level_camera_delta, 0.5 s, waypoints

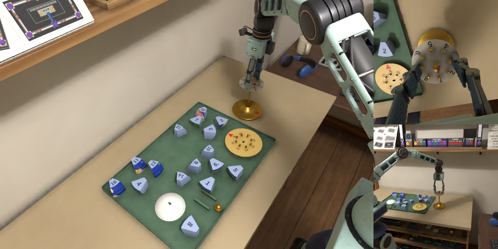R 244 618 850, -1 100 0, 58 0 82, 65. Base. Camera 791, -2 72 70, 100 3 0

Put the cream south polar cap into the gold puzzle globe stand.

R500566500500500499486 B500500500
